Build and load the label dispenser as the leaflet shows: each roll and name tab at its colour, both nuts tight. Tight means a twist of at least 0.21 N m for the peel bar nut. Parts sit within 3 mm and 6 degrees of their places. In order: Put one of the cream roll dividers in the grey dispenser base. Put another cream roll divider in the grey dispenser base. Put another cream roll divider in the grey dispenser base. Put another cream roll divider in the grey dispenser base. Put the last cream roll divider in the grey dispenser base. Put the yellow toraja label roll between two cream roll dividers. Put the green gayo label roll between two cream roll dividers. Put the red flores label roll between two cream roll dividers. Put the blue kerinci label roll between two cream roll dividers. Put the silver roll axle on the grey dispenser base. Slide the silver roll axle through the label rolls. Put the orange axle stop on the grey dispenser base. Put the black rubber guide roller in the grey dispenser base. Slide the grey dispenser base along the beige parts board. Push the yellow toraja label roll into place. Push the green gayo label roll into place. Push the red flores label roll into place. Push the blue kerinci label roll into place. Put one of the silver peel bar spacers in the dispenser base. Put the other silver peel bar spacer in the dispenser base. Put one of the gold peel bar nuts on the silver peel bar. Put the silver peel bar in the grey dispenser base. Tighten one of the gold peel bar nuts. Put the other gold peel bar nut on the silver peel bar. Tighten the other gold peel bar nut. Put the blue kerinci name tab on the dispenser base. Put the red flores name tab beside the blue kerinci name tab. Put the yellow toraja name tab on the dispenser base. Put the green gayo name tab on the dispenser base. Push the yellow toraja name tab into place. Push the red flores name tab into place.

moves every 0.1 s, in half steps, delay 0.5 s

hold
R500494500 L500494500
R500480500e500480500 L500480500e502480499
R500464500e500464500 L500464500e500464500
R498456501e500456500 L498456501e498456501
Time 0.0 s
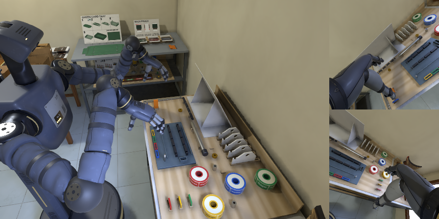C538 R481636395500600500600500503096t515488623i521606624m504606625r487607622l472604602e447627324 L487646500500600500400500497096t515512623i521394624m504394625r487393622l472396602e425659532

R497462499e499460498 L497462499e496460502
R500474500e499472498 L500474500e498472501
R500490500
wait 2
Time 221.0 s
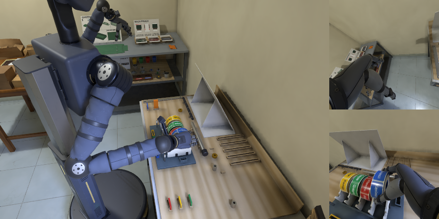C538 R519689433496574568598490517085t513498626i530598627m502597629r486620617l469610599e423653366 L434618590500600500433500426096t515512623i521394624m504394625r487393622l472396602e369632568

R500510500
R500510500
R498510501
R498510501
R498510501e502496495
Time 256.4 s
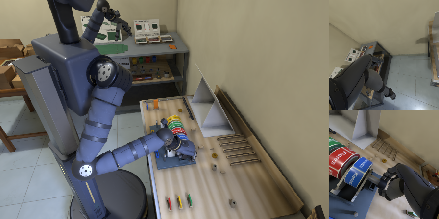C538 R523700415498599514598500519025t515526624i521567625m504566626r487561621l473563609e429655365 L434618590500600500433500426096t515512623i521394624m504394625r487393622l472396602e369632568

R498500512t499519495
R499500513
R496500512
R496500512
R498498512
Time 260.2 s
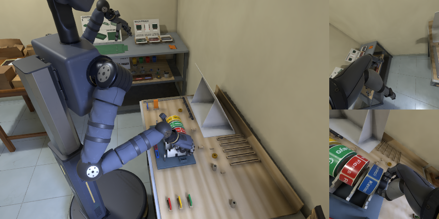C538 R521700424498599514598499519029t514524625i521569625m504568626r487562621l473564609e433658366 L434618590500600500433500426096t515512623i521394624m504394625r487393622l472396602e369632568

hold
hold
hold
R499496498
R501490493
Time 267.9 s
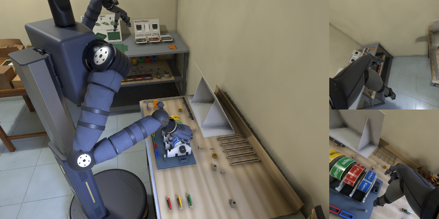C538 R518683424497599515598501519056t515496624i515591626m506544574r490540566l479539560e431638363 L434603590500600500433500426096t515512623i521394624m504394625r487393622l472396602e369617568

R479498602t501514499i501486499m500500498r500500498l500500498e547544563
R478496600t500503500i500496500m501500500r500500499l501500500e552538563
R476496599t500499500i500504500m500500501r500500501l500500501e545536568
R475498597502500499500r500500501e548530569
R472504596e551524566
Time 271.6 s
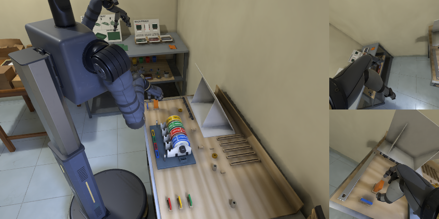C538 R485701530497598517598500517035t515512624i515581625m506544575r490540566l478539560e465661436 L434603590500600500433500426096t515512623i521394624m504394625r487393622l472396602e369617568

hold
Rt500505500i500495500
hold
Rt500505500i500495500
Rt500504500i500495500
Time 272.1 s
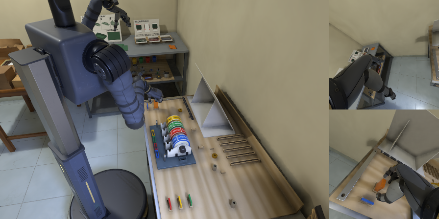C538 R485704530497598517598500517035t515512624i515581625m506544575r490540566l478539560e465661436 L434603590500600500433500426096t515512623i521394624m504394625r487393622l472396602e369617568

Rt500504500i500495500
Ri500495500
Rt500504500i500495500
Rt500504500i500495500
Rt500504500i500495500
Rt500504500i500495500
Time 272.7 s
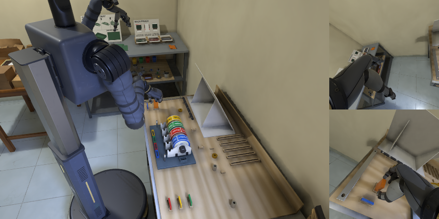C538 R485704530497598517598500517026t515518624i515575625m506544575r490540566l478539560e465661436 L434603590500600500433500426096t515512623i521394624m504394625r487393622l472396602e369617568

Rt500504500i500495500
Rt500504500i500495500
Rt500503499i500496499
Rt501512497i502488496m500500497r500500498l501500498
Rt502520494i503480493r500500497
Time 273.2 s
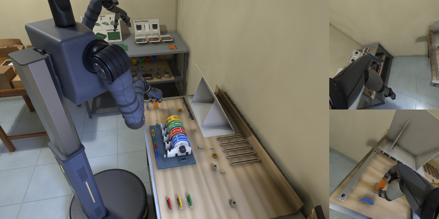C538 R485704530497598517598500517017t515524624i516568626m506544575r490540566l478539560e465661436 L434603590500600500433500426096t515512623i521394624m504394625r487393622l472396602e369617568

Rt502523493i503479492m500500497r500500497l501500497
Rt502523493i503478492m500500497r500500497
Rm500500497r500500497l501500497
Rm500500497r500500497
Rm500500497r500500497l500500498
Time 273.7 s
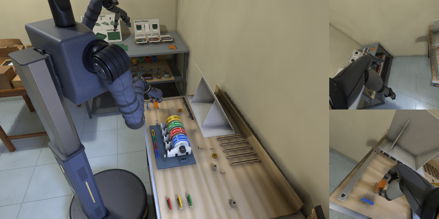C538 R485704530497598517598500517013t515526624i516564625m506544573r490540565l479539559e465661436 L434603590500600500433500426096t515512623i521394624m504394625r487393622l472396602e369617568

Rm500500497r500500497l500500498
R500496500
R500490500m500500497r500501498l500501498
R500482500
R499478498
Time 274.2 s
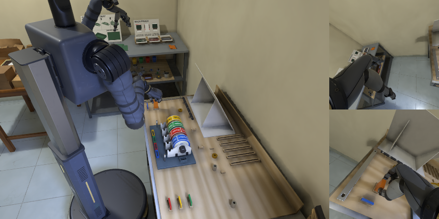C538 R485704530497598517598500517012t515527624i516564625m506544569r490540561l479539555e465661436 L434603590500600500433500426096t515512623i521394624m504394625r487393622l472396602e369617568

R507468491m500501498r499501499l500501499
R520452479e523500486
R540450466
R561456458r500501499l500501499e555494466
R571470452498498501500e565490458
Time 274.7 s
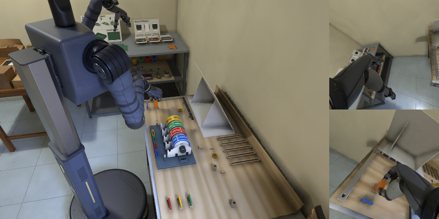C538 R485701530497598517599500517012t515527624i515564625m506544564r491541557l479540552e465661436 L434603590500600500433500426096t515512623i521394624m504394625r487393622l472396602e369617568

R573482451
R572492449
R574494448
R577494445497500499500
R579494446
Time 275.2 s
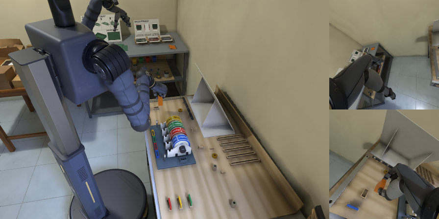C538 R495690522497598518598500517013t515527624i515564625m506545563r490542556l478542551e472661431 L434603590500600500433500426096t515512623i521394624m504394625r487393622l472396602e369617568

R577492445
R568490440
R553492429
R533496417e516478418
R522500411
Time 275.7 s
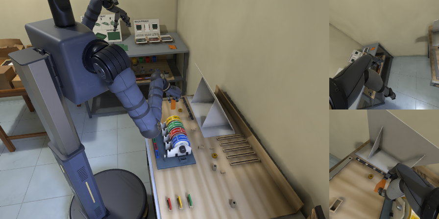C538 R515688508497599516598500518013t515527624i515564625m506545563r490542556l478542551e484659418 L434603590500600500433500426096t515512623i521394624m504394625r487393622l472396602e369617568

R519500410
R521500409
R520502407
R519500408
R518496406e499440412
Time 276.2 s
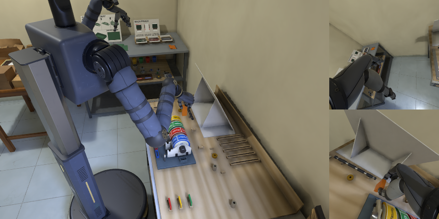C538 R530686489497599516598500518012t515527624i515564625m506545563r490542556l478542551e490654401 L434603590500600500433500426096t515512623i521394624m504394625r487393622l472396602e369617568

R516496407
R514500408
R514502408498500501500
R515502405
R515502405
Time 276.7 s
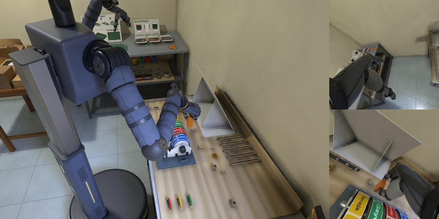C538 R535686465497599516598500518012t515527624i515564625m506545563r490542556l478542551e490644377 L434603590500600500433500426096t515512623i521394624m504394625r487393622l472396602e369617568

R517500409
R504502414
R478506425
R455510436e412490471
R439512447e392512484
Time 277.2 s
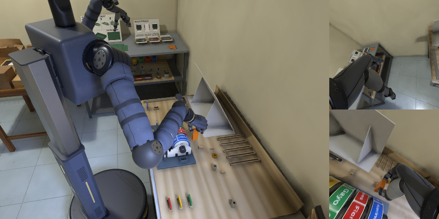C538 R539686440496599516598501518012t515527624i515564625m506545563r490542556l478542551e486626356 L434603590500600500433500426096t515512623i521394624m504394625r487393622l472396602e369617568

R438516465e393526498
R448520489e419530509
R462522503
R474522506
R485518506
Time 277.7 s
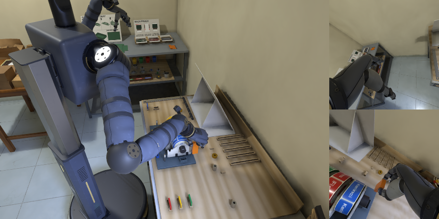C538 R535688419496599515598501518012t515527624i515564625m506545563r490542556l478542551e471615344 L434603590500600500433500426096t515512623i521394624m504394625r487393622l472396602e369617568

R491514504
R496508502
hold
hold
hold
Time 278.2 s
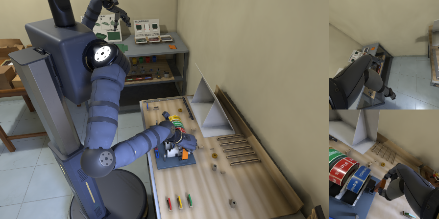C538 R523693417496599515598501518012t515527624i515564625m506545563r490542556l478542551e452621345 L434603590500600500433500426096t515512623i521394624m504394625r487393622l472396602e369617568

hold
hold
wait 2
R500500504
R499502507
R497504508
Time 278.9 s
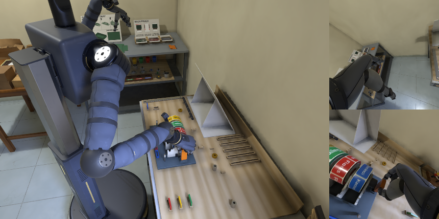C538 R523694417496599515598501518012t515527624i515564625m506545563r490542556l478542551e451623346 L434603590500600500433500426096t515512623i521394624m504394625r487393622l472396602e369617568

R498504505
R499504503
R501504502
hold
hold
hold
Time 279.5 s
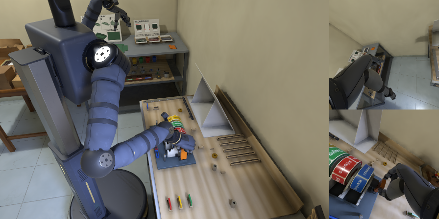C538 R522695419496599515598501518012t515527624i515564625m506545563r490542556l478542551e451624347 L434603590500600500433500426096t515512623i521394624m504394625r487393622l472396602e369617568

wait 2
R498500501
R498502501
R498504501
R500504500500502500500
R500504500
R500504500
R500504500
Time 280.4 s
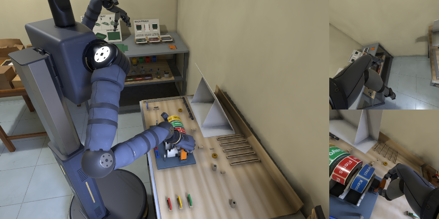C538 R522696419496599515598501518012t515527624i515564625m506545563r490542556l478542551e451625347 L434603590500600500433500426096t515512623i521394624m504394625r487393622l472396602e369617568

R500506500
R500506500
R500506500
R499506498
R499506498
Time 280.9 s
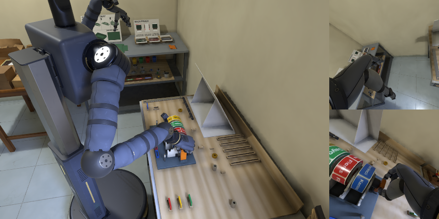C538 R522697419497599515598501517012t515527624i515564625m506545563r490542556l478542551e450626348 L434603590500600500433500426096t515512623i521394624m504394625r487393622l472396602e369617568

R499506498
R498506501
R498504501
R500504500
R500504500
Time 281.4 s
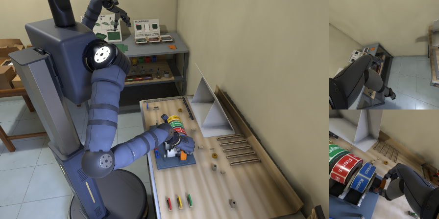C538 R522698419496599515598501517012t515527624i515564625m506545563r490542556l478542551e450627349 L434603590500600500433500426096t515512623i521394624m504394625r487393622l472396602e369617568

R500504500
R500504500
R500504500
hold
R500500500
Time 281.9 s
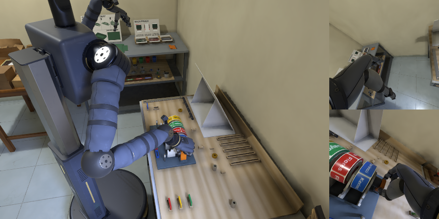C538 R522700419497599515598501517012t515527624i515564625m506545563r490542556l478542551e449627349 L434603590500600500433500426096t515512623i521394624m504394625r487393622l472396602e369617568

hold
hold
hold
hold
hold
hold
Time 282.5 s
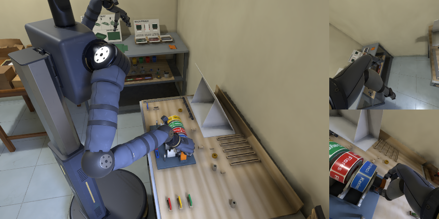C538 R522700419497599515598501517012t515527624i515564625m506545563r490542556l478542551e450628349 L434603590500600500433500426096t515512623i521394624m504394625r487393622l472396602e369617568

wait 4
Rt501513497i502488497
Rt500501500i500499500
Rt500499500i500501500
Rt500497500i500502500
Rt500497500i500503500
Rt500493500i500508500m500499502r500499502l500499501
Ri500509500m500499506r500499504l501498503
Rr500497504l501498506
Rm500500506r500499506l500499504
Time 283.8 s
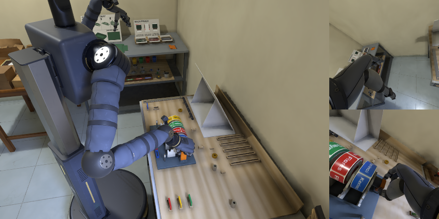C538 R522700419496599515598501517015t515525624i515566626m506545563r490542556l478542551e450628349 L434603590500600500433500426096t515512623i521394624m504394625r487393622l472396602e369617568

Rm500500506
Rr500501503l500500502
Rm500500503r500500502
R499496498r500500502
R499488498r500500502l500500501
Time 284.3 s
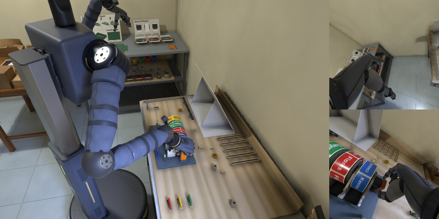C538 R522700419496599515598501517026t515518624i515575626m506544568r490540559l479540554e450628349 L434603590500600500433500426096t515512623i521394624m504394625r487393622l472396602e369617568

R499480498l500500501
R498472496
R503462497
R512452504497500499500l501499501
R516448507497500497500
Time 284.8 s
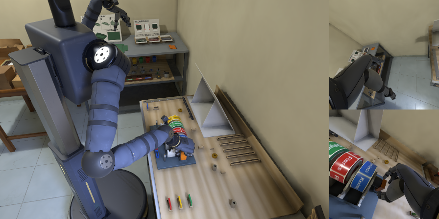C538 R522700419496599515598501517027t515518624i515576626m506544574r490540565l478540558e449627349 L434603590500600500433500426096t515512623i521394624m504394625r487393622l472396602e369617568

R514454507497500497500
R509466507497500499500
hold
hold
hold
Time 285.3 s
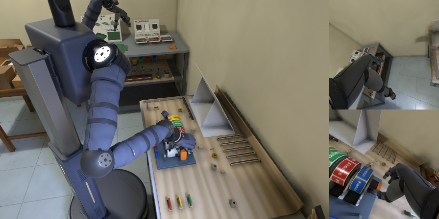C538 R523691419497599515598501517027t515518624i515576626m506544574r490540566l478540559e451623347 L434603590500600500433500426096t515512623i521394624m504394625r487393622l472396602e369617568

Rt500499500i500501500m500500501
Rt500494501i501508501m499500509
Rt500484501i504515501m499507529
Rt500476500i505524499m499535546
Rt500477498i505518499m501555540
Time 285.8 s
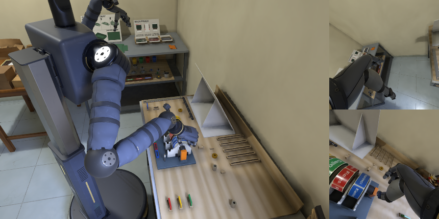C538 R525684420498599513598500517027t515518624i515576626m506544574r490540566l479539560e454622346 L434603590500600500433500426096t515512623i521394624m504394625r487393622l472396602e369617568

Rm501549520
Rt500494498i503506498m501529503
Rm500514499
Rm500507500
hold
Ri501504499
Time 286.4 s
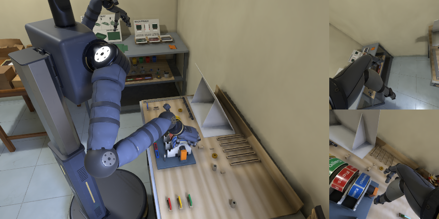C538 R525684420498599513598500517078t515494625i520600626m506574622r490540566l479539560e454622346 L434603590500600500433500426096t515512623i521394624m504394625r487393622l472396602e369617568

Rt500504501i501501500m500498500
R505498513497500499500t500515502i501492500m500490500
R514498533t500517501i500489500m500488500e530524516
R521498561497500497500t500514500i500490499m500488500
R527496582496500495500t500511500i500490500m500488500
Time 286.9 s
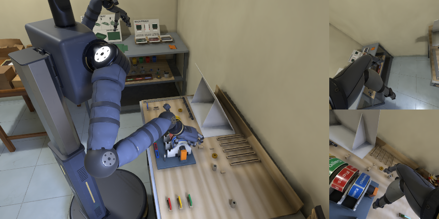C538 R525684420498599513598500517096t515488623i523602626m506606625r490540566l479539560e454622346 L434603590500600500433500426096t515512623i521394624m504394625r487393622l472396602e369617568

R532492595495500493500t500514500i500488500m500488500e574568565
R534488599495500493500t500509500i500487500m500488500
R525492598495500493500t500505500i500489500m500488500
R512496597496500495500t500503500i500495500m500495500
R501500597496500495500i500496500m500495500
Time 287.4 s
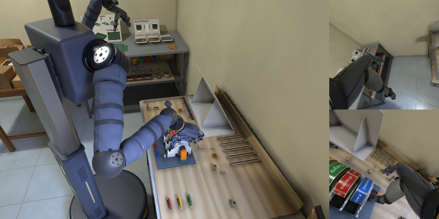C538 R528684427499599511598499517073t515505624i524592625m506594625r490540566l479539560e460628350 L434603590500600500433500426096t515512623i521394624m504394625r487393622l472396602e369617567

R494502602498500494500t500503500m500497500
R489508606498500494500t500501500m500499500
R487512607498500494500t501510498i499494499m500495498r500500498l500500499e514538602
R489514604498500494500t500501500i500499500m500499500r499500500l500501500
R490512601498500496500i500501500r500500501l500500501
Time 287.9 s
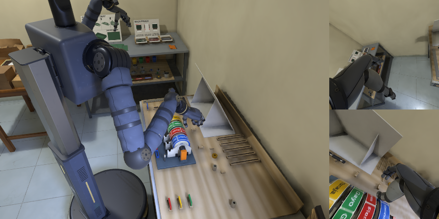C538 R535682452505600507598494517044t515517624i524575625m506577625r490540566l479539560e476645371 L434603590500600500433500426096t515512623i521394624m504394625r487393622l472396602e369617568

R487512600498500496500t500497501r500500501l500500501
R487512600498500494500t500499500i500501500
R494516597
R503522592501500497500e507496581
R512530588e530484572
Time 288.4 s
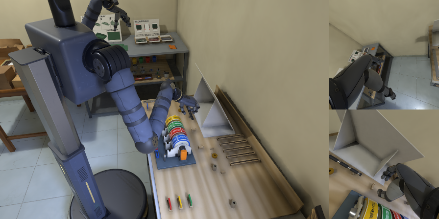C538 R533685480510599503598490517032t515524624i523570625m506572624r490540565l479539559e481657398 L434603590500600500433500426096t515512623i521394624m504394625r487393622l472396602e369617568

R517534588e548472571
R520536587500498500500e540468577
R521538584
R515538567
R507536545502500499500
